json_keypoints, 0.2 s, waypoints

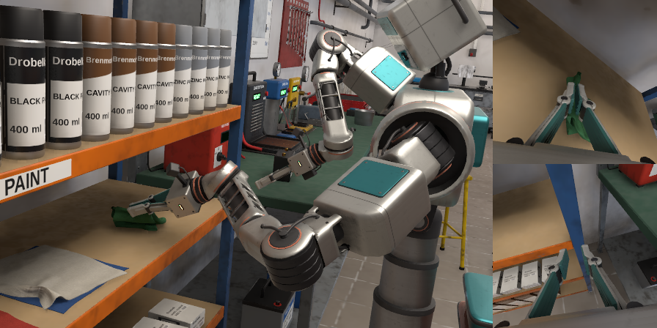R 483 -111 996, 81 -7 -59, -9 -100 0, 26. L 699 285 982, 91 -2 -42, 16 -91 39, 3. Camera 71 1442 1424, 28 -93 -23, -95 -31 9
{"right": {"points": [386.3, -102.6, 1066.0, 485.2, -87.9, 995.8, 481.3, -133.9, 995.8]}, "left": {"points": [590.0, 288.3, 1033.2, 700.5, 274.9, 986.8, 696.9, 295.9, 977.9]}}

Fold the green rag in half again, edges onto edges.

{"right": {"points": [386.3, -102.6, 1066.0, 485.2, -88.1, 995.7, 481.2, -134.1, 995.7]}, "left": {"points": [592.4, 333.2, 1016.6, 696.6, 308.2, 961.7, 693.6, 325.3, 951.8]}}
